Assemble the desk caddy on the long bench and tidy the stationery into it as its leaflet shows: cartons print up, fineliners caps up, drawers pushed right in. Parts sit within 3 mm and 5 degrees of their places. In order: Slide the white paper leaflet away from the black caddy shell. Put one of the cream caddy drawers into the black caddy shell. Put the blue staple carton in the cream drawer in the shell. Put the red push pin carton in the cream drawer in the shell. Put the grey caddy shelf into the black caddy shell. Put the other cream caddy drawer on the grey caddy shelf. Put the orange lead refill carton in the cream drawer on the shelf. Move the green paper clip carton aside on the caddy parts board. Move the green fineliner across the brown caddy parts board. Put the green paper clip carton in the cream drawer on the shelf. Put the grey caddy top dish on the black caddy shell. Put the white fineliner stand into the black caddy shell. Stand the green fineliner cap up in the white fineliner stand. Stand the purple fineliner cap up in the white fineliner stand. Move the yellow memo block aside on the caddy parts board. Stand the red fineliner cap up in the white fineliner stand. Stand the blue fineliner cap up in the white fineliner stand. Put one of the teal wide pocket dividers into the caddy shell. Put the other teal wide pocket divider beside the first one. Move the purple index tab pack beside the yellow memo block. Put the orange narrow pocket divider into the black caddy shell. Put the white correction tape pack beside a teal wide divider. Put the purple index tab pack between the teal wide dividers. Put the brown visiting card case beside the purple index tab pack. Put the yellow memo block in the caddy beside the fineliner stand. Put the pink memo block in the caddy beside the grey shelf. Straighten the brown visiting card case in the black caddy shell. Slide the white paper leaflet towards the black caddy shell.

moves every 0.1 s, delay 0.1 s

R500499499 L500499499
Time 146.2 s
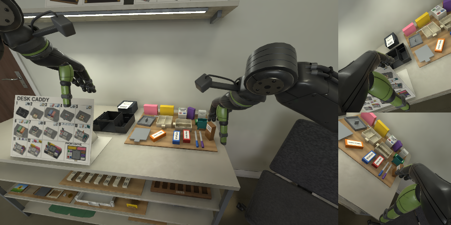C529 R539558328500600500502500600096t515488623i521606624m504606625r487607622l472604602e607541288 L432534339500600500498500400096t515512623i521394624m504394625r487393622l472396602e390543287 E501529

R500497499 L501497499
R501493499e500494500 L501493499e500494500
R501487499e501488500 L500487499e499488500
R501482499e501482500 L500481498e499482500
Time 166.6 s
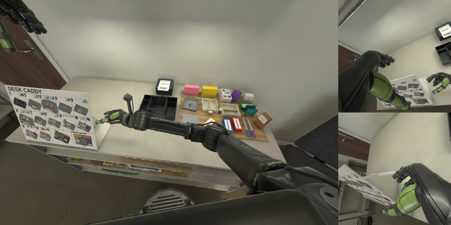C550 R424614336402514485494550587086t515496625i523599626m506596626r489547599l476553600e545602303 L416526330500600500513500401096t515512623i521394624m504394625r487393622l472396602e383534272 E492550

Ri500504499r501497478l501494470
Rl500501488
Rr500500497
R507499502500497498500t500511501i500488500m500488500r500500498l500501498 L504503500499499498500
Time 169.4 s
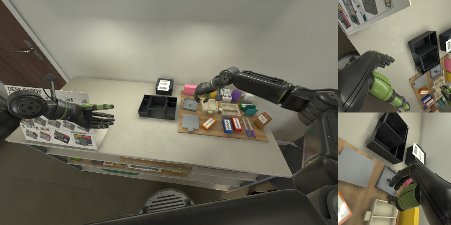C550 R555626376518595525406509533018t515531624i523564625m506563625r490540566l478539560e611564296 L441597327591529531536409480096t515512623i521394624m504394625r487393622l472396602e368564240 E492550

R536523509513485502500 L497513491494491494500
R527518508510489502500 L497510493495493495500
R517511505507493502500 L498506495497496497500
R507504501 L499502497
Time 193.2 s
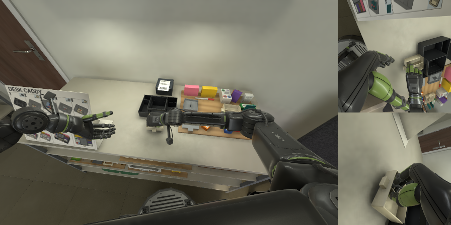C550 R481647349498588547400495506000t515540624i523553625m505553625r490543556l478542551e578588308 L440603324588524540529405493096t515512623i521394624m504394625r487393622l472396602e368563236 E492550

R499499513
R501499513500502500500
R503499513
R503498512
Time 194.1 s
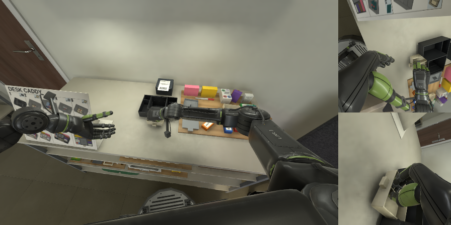C550 R481646358501588547401495511000t515539624i523553625m506553625r490543556l478542551e574587310 L440603324588524540529405493096t515512623i521394624m504394625r487393622l472396602e368563236 E492550

Rt500505499i500497499m500498499
Rt500499500i500501500m500501500
Rt500497500i500503500m500503500
Rt500495500i500505500m500505500
Rt500493500i500509500m500508500r500498504l500499504
Rt500496500i500507500m500506500l500499503
Rr500498507l501498506
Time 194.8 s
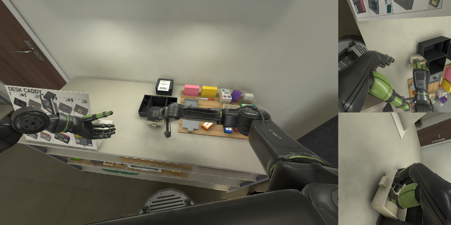C550 R481646358501588547401495511012t515533624i523560625m506560625r490542558l478541553e574587310 L440603324588524540529405493096t515512623i521394624m504394625r487393622l472396602e368563236 E492550

R501498499i501500500l500499503
R502492499i500499500m501500500r500500504l500500503
R502485499i500499500r500500502l500500502
R501480499r500500502
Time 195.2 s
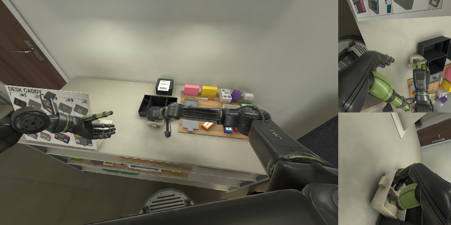C550 R481645358501588547401495511014t515532624i524561625m506562625r490541564l478540557e575585311 L440603324588524540529405493096t515512623i521394624m504394625r487393622l472396602e368563236 E492550

R501478498r500500502e503486506
R501483497l501500501
R500491495
R501496484498501499500
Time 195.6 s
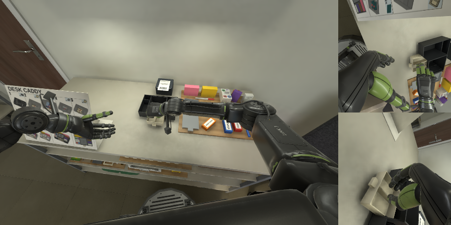C550 R481637357501588547401495511014t515532624i523561625m507561625r490541566l478539559e576581312 L440603324588524540529405493096t515512623i521394624m504394625r487393622l472396602e368563236 E492550

R503498473497502498500
R504502466497502497500
R504505466497502497500
R502509472498502498500
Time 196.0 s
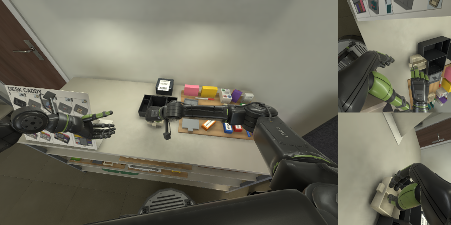C550 R482637347504590544401498513014t515532624i523561625m507561625r490541566l479540559e578583311 L440602324588524540529405493096t515512623i521394624m504394625r487393622l472396602e368563236 E492550

R500511480
R500508488
hold
R501499499
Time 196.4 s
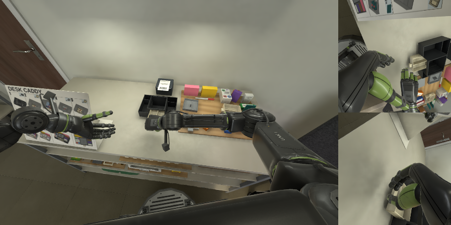C550 R482641338506590542401500515014t515532624i523561625m507561625r490541566l479540559e578588309 L440603324588524540529405493096t515512623i521394624m504394625r487393622l472396602e368563236 E492550

hold
R501501499t500501500
R500510499t501505498i500498499m500498499r500500499
R500518500t500501500i500499500m499500500r500499500
R500513502t500504499i500498499m499498499r500500499
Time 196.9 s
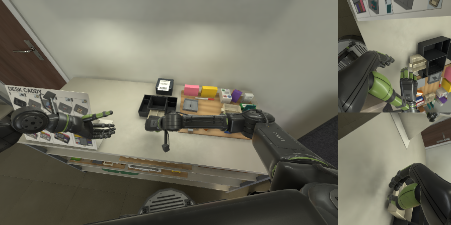C550 R482643338507590542401500515012t515534624i523561625m507561625r490541566l479540559e578589308 L440602324588524540529405493096t515512623i521394624m504394625r487393622l472396602e368563236 E492550

R500503505t501508498i499496499m500496499r500500497l500500498
R502499512t501514495i499493498m500493497
R503499519t501511496m500495498r500500497l500500497
R504499522t499491503i501504502m500504502r500500502l500500502
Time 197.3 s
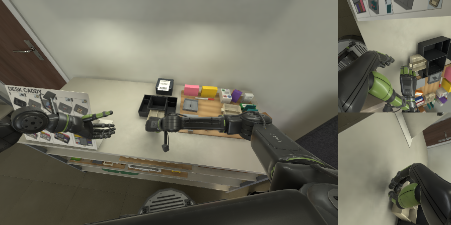C550 R482647342507590542401500515000t516544621i523555624m506555623r490540563l479540557e577589308 L440602324588524540529405493096t515512623i521394624m504394625r487393622l472396602e368563236 E492550

R503500523i501505502r500500502l500500502e496489507
R504500523
R505499521r500500502l500500501
R504499515
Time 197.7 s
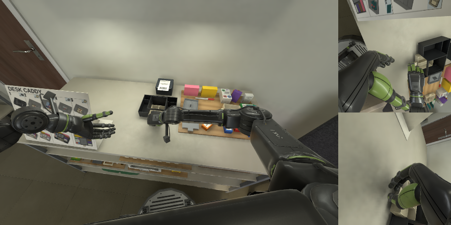C550 R483647353507590542401500515011t515534624i524560626m506560625r490540565l479540559e575585311 L440603324588524540529405493096t515512623i521394624m504394625r487393622l472396602e368563236 E492550

R502498508
hold
R501499500
hold
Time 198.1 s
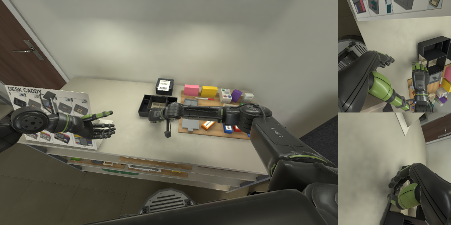C550 R484647356506590542401500514012t515534624i524560626m506561625r490540566l479540559e575584311 L440603324588524540529405493096t515512623i521394624m504394625r487393622l472396602e368563236 E492550

hold
R500492490
R500485482
R499479482500499500500
R499478486
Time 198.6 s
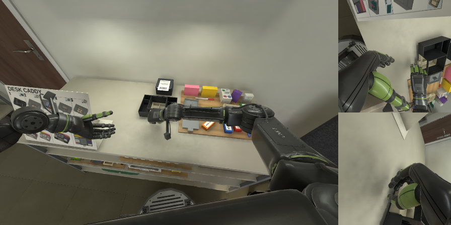C550 R484643351506590542401500514012t515534624i524560626m506561625r490540566l479540559e576584311 L440603324588524540529405493096t515512623i521394624m504394625r487393622l472396602e368563236 E492550

R499485492
hold
hold
hold
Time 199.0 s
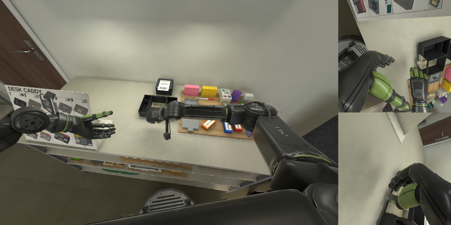C550 R483638349506590542401500514012t515534624i524560626m506561625r490540566l479540559e577582312 L440603324588524540529405493096t515512623i521394624m504394625r487393622l472396602e368563236 E492550

hold
Re500506497
Re500518491
Re498527487
R501499499e496530485
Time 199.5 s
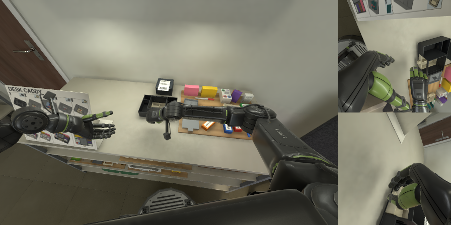C550 R483639349506590542401500514012t515534624i524560626m506561625r490540566l479540559e577586310 L440603324588524540529405493096t515512623i521394624m504394625r487393622l472396602e368563236 E492550

Re494530483
Re492529482
Re490528481
Re488527480
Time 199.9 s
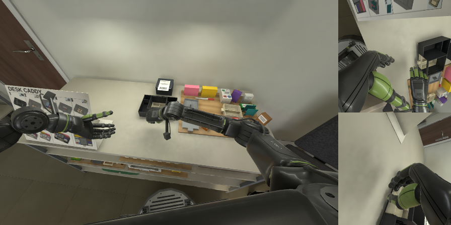C550 R483638349506591542401500514012t515534624i524560626m506561625r490540566l479540559e575599302 L440602324588524540529405493096t515512623i521394624m504394625r487393622l472396602e368563236 E492550

Re485526480
Re483525479
Re482523480
hold
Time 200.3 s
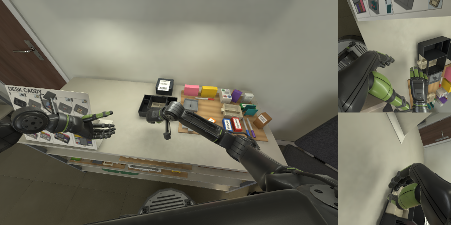C550 R483638349506591542401500514012t515533624i524560626m506561625r490540566l479540559e569610293 L440603324588524540529405493096t515512623i521394624m504394625r487393622l472396602e368563236 E492550

hold
hold
hold
R518497498496501500500t500492500i500508500m500507500
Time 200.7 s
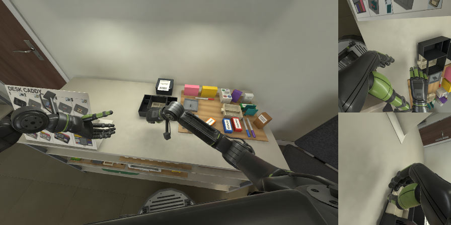C550 R483638349506590542401500514012t515533624i524560626m506561625r490540566l479540559e566613291 L440602324588524540529405493096t515512623i521394624m504394625r487393622l472396602e368563236 E492550

R536496496493502500500t500480500i500518500m500519500e523498495
R550497497491502500500i500519500m500518500
R558499498490502500500
R560497498491502500500
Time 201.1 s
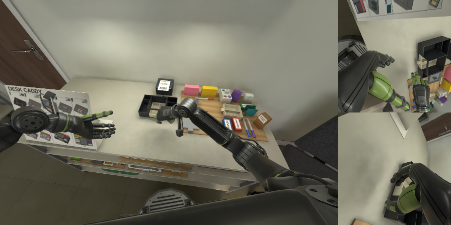C550 R499638348507594532401502516047t515516625i524578626m506578625r490540566l479540559e576612289 L440602324588524540529405493096t515512623i521394624m504394625r487393622l472396602e368563236 E492550

R559495497492502500500
R558495496493501501500
R557497494494501502500
R558498494496501502500
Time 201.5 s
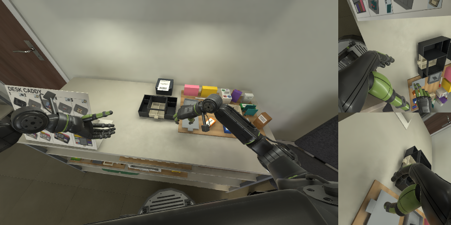C550 R528636345506598520402502518052t515513624i524580626m506580625r490540566l479540559e599605281 L440602324588524540529405493096t515512623i521394624m504394625r487393622l472396602e368563236 E492550

R559499494498500502500
R559500494499499502500e533482473
R559500493500499502500e530481472
R558500492502499502500e528479471
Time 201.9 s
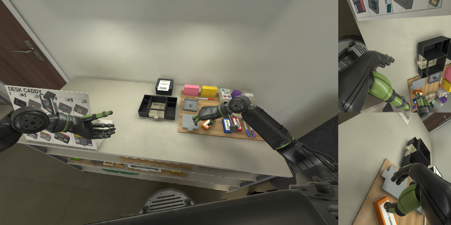C550 R550636343503598518402499517052t515513624i524580626m506580625r490540566l479540559e611599272 L440602324588524540529405493096t515512623i521394624m504394625r487393622l472396602e367563236 E492550

R558500492504498501500
R555499493504497501500
R550499494504497501500
R540499495504497501500
